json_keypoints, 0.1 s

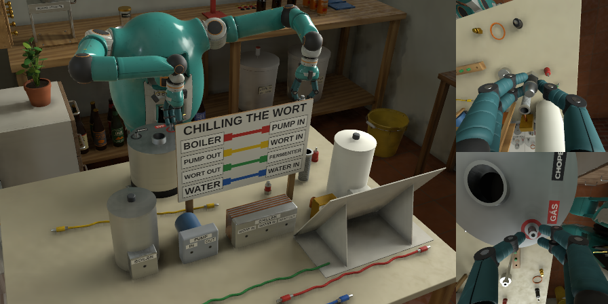R 346 -56 994, -8 -7 -99, -99 -9 8, 20, tips 0 -19 145, 12 19 147, -12 16 146. L 401 455 1020, 5 -8 -100, 26 96 -7, 11, tips 0 15 145, 12 -15 147, -12 -12 146. Base. Camera 1815 -509 1877, -76 35 -55, 40 91 2
{"right": {"points": [354.7, -48.6, 1113.6, 365.3, -54.7, 992.6, 325.8, -58.2, 995.8], "thumb": [0.0, -19.2, 145.2], "index": [11.5, 19.0, 147.0], "middle": [-11.5, 16.3, 146.1]}, "left": {"points": [394.7, 465.3, 1139.3, 405.0, 470.2, 1018.8, 396.8, 440.1, 1021.0], "thumb": [0.0, 15.1, 145.1], "index": [11.5, -14.6, 146.5], "middle": [-11.5, -12.1, 145.8]}, "base": [0.0, 0.0, 0.000]}

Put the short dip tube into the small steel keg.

{"right": {"points": [354.8, -48.7, 1113.7, 366.4, -54.7, 992.6, 325.0, -58.4, 996.1], "thumb": [0.0, -19.8, 145.2], "index": [11.5, 19.9, 147.0], "middle": [-11.5, 18.0, 146.2]}, "left": {"points": [394.7, 465.3, 1139.5, 403.5, 464.8, 1019.4, 398.3, 445.6, 1020.7], "thumb": [0.0, 3.5, 140.4], "index": [11.5, -2.8, 141.7], "middle": [-11.5, -5.9, 143.6]}}
